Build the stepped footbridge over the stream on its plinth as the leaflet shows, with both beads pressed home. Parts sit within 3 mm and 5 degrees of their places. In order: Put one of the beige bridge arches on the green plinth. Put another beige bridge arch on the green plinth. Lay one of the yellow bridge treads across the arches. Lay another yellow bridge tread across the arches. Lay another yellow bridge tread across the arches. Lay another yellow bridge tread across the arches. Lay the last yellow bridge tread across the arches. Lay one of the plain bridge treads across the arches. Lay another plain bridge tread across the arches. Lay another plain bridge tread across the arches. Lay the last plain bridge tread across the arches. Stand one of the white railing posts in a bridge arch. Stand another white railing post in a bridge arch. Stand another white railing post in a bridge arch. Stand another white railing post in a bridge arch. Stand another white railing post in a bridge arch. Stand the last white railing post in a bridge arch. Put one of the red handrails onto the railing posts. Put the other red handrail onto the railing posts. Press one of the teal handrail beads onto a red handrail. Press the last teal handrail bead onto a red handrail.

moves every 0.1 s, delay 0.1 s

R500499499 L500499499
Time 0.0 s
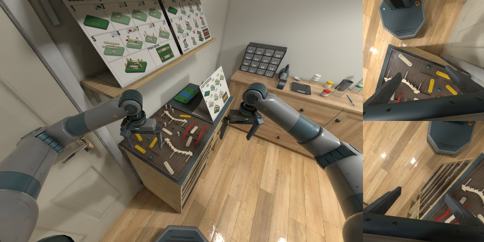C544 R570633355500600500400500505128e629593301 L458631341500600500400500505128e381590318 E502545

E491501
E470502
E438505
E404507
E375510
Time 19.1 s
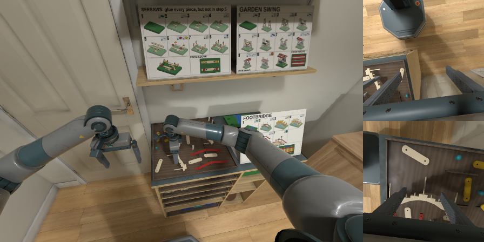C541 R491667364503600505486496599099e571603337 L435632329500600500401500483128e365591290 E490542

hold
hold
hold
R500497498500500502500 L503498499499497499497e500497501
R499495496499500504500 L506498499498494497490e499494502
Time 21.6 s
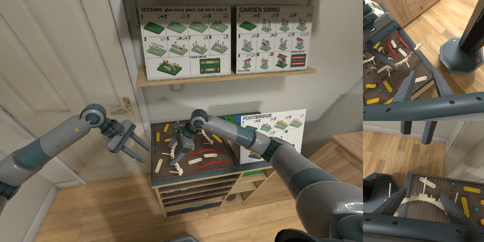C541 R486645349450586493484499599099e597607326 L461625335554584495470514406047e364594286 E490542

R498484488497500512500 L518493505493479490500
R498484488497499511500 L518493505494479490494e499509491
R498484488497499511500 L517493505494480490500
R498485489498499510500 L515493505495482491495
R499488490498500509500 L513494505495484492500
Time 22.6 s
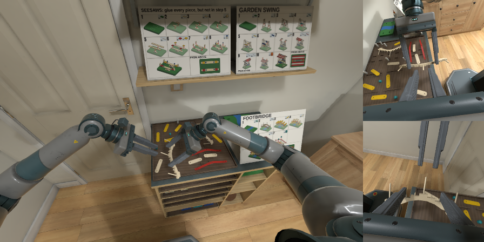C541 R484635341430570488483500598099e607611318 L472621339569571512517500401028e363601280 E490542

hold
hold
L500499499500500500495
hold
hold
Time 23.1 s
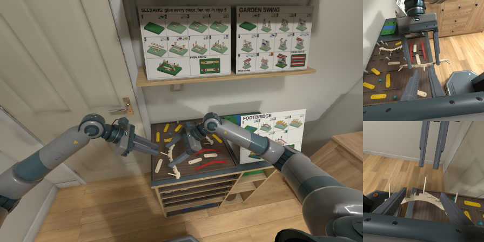C541 R484635341430570487482500598099e607611318 L472621339570571512518500402026e363601280 E490542

hold
hold
hold
L500499498
hold
hold
L501499498
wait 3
L506505500500500499503
L512512501501500499494
L519519502
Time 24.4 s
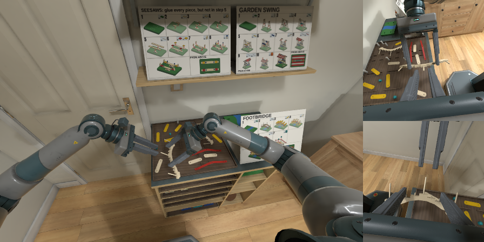C541 R484635341430570487482500598099e607611318 L472622339570571512518500402026e363601280 E490542

R500499499 L522523502501500499500
L522521502
L520518502500500499497
L516514501500500499507
L512511501
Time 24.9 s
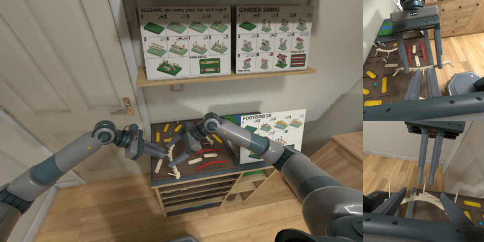C541 R484635341430570487482500598099e607611318 L480630340571570512517500402017e369608281 E490542

L509508500
L507506500
hold
L502501499500500499503
hold
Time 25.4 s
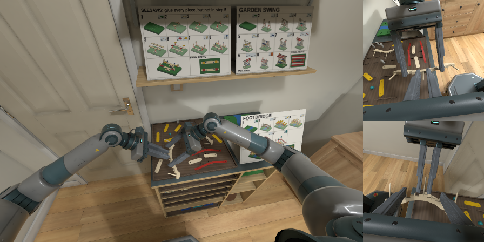C541 R484635341430570487482500598099e607611318 L484634341571569512517500402020e372610282 E490542

L500499498500500500496
hold
hold
hold
hold
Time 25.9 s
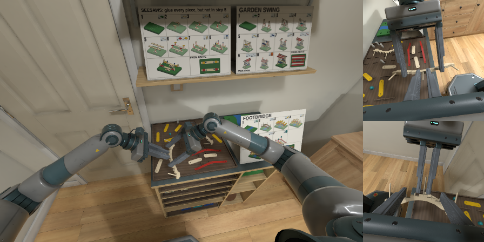C541 R484635341430570487482500598099e607611318 L484634341571569512517500402016e372610282 E490542

L500499499500500500493
hold
L500499499500500500497
hold
L501500498500500500497
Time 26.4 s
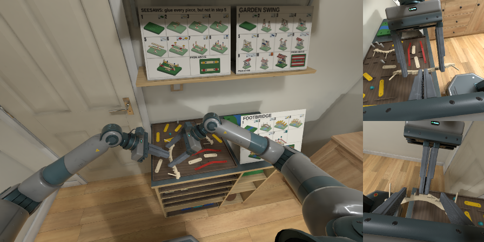C541 R484635341430570487482500598099e607611318 L484634341571569513517500402003e372610282 E490542

hold
hold
L500499498
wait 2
R500499500501501500514
hold
R500499499
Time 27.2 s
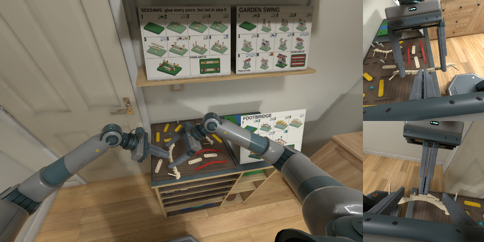C541 R484635341430570488483500598113e607611318 L484634341571569512517500402003e372611282 E490542

hold
R503496499
R509490501
R519483504500500499500
R529478508500500498500
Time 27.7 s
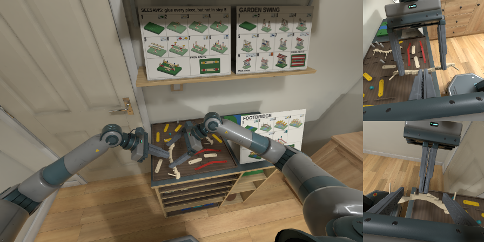C541 R487633342430571488483500599113e609610318 L484634341571569512517500402003e372610282 E490542

R539483515501500495500
R546495524502500490500
R550509532502500485500
R551518537503500482500
R550524539503501481500
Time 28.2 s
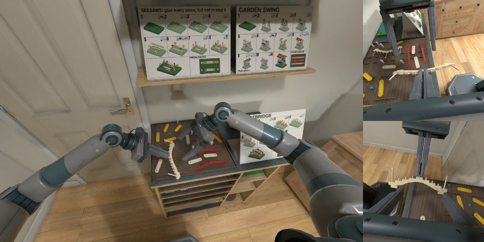C541 R504632352440580490483500599113e616600319 L484634341571569512517500402003e372611282 E490542

R549526541504501481500
R548526541504501480500 L500499499
R547525540504501480500
R546524541504501480500
R544524542503501481500
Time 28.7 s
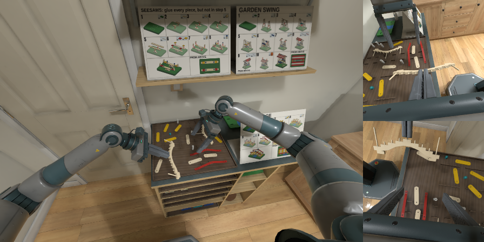C541 R522642366461592494484500599113e617595322 L484634341571569512517500402003e372611282 E490542

R541523546503501483500
R538523550503501485500
R536523553503500486500
R534522554503500487500
R532522552503500488500
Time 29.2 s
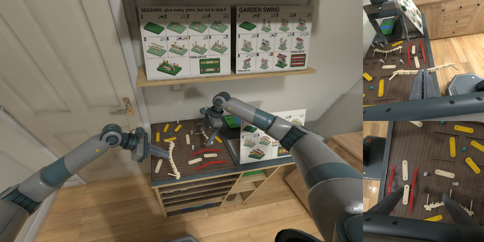C541 R539653388483599497485501599113e609591329 L484634341571569512517500402003e372610282 E490542

R530520550503501489500
R527518544503501490500
R522515537503500491500
R518512529502500493500
R514509523502500494500
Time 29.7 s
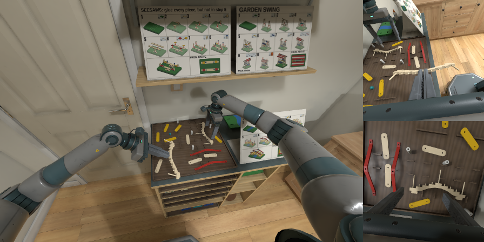C541 R549660404495600499485501599113e601589334 L484634341571569512517500402003e372610281 E490542

R509505516
R505503509
hold
hold
hold
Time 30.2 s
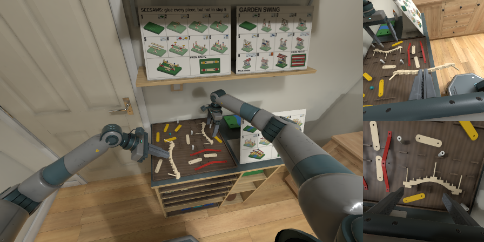C541 R552662410500600500485500599113e597588336 L484634340571569512517500402003e372610281 E490542

hold
hold
hold
R499498498
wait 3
R493501502501500500500
R485504505502500501500
R473509510503499501500
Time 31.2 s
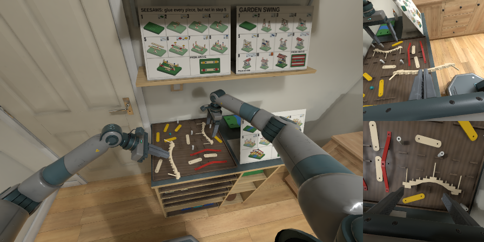C541 R551662410500600500485499599113e596588337 L484634341571569512517500402003e372610281 E490542

R467512513503499502500
R469517512503499502500
R478519508
R488520504
R495518501
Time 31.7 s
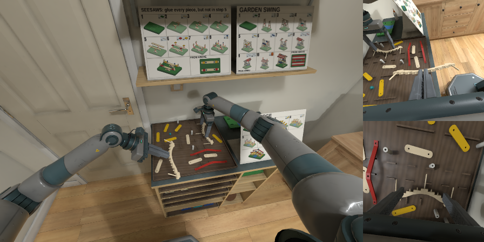C541 R540669415497600503484496599113e585591339 L484634340571569512517500402003e372610281 E490542

R499515500501500500500
R500512499
R499507499
R500503499
hold
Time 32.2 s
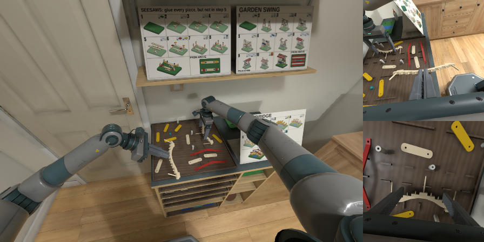C541 R540674415497600504484495599113e583593339 L484634340571569512517500402003e372610281 E490542

hold
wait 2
R499502499500500500497
R499505500500500500495
R499507500
R499506500
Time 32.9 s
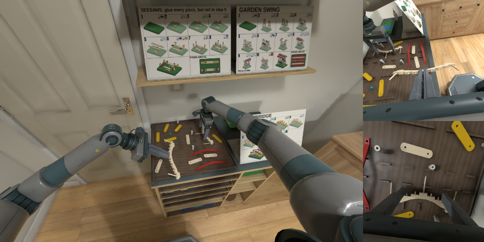C541 R540675416497600504484496599108e583593339 L484634341571569512517500402003e372610281 E490542

hold
hold
hold
R500499499500500500495
hold
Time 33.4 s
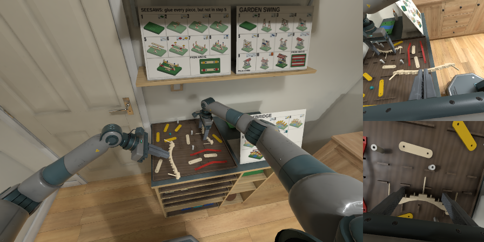C541 R540677416497600504484496599108e582594339 L484634340571569512517500402003e372610281 E490542

hold
R500498498501500500495
hold
R500499498500500500495
R500499499500500500500
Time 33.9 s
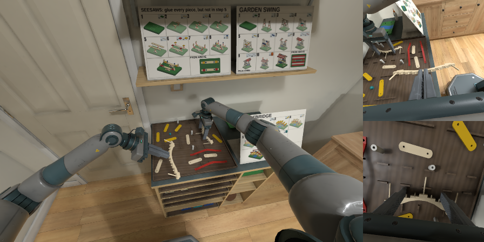C541 R540677416497600505484495599099e582594339 L484634340571569512517500402003e372610281 E490542

R500499499500500500495
hold
hold
R500492499
R500484498
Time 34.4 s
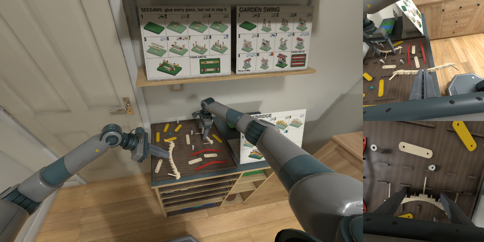C541 R539677416497600504484495599099e582594339 L484634340571569512517500402003e372610281 E490542

R500472495
R500465490e513492500
R501467480
R500473470
R501481467
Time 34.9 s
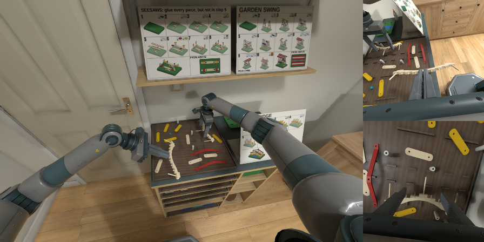C541 R539666412498600505484495599099e587591338 L484634340571569512517500402003e372611281 E490542

R501485469
R501489474
R500492479
R500495486
hold
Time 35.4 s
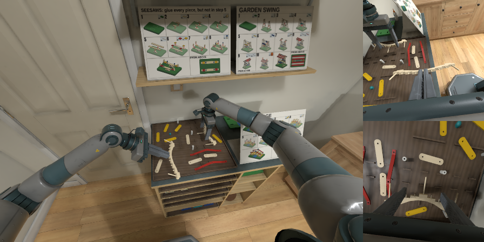C541 R539661402497600505484495599099e597592335 L484634341571569512517500402003e372611281 E490542

R500499496
R500499498
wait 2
R498495492499500501500 L492500494501502502500
R497491483499499503500 L482501488502505504500
R496485472498499505500 L469502480503509507500
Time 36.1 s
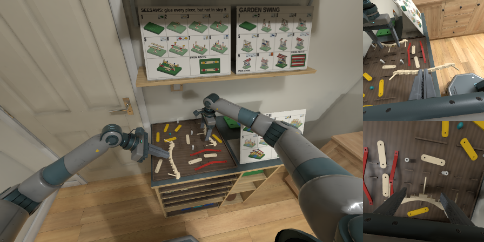C541 R539661400497600504484495599099e599592334 L484634340571569512517500401003e372610281 E490542

R495480463497499507500 L459502473504512509500
R494476455496499508500 L449503468504515511500
R493474449495499509500 L442505466504516513500
R492473445495499510500 L437506465504517514500
R490471444495499511500 L436507465504518515500
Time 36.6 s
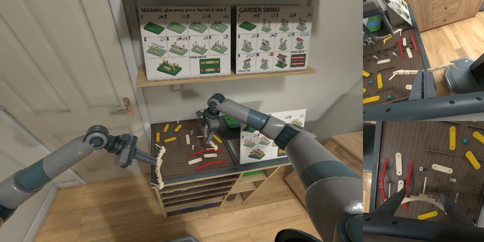C541 R537654386488599501483497599099e609592329 L467635331563577506501507400003e361603274 E490542

R488472444495499512500 L435507465505518515500
R486472444495499513500 L435507464505518515500
R485474445496500514500 L434505464504518515500
R483473446496500515500 L433504465504518515500
R482473446496500516500 L434504465504518515500
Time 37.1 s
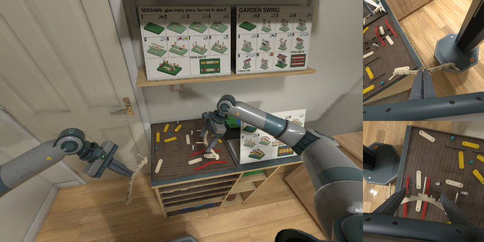C541 R532642363471595496483499599099e623592319 L439638316545589498472512405003e346589258 E490542

R481472447496499516500 L435505465505518515500
R482471447496500516500 L436505463505518515500
R482471448496500516500 L436505463505518515500
R482470447496500516500 L436505464504518515500
R482470447497499515500 L436504467504518515500
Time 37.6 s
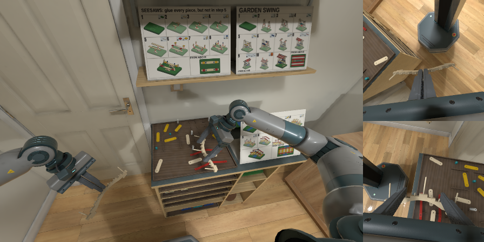C541 R524631342451587492483500599099e632592310 L412641302526597496447510416003e337576240 E490542

R483471449497499515500 L439503469504517514500
R484473452497499514500 L442503471504516514500
R487477459497500513500 L450502475504514512500
R489481466497500511500 L458502478503511510500
R491485474498500508500 L467501483502509508500
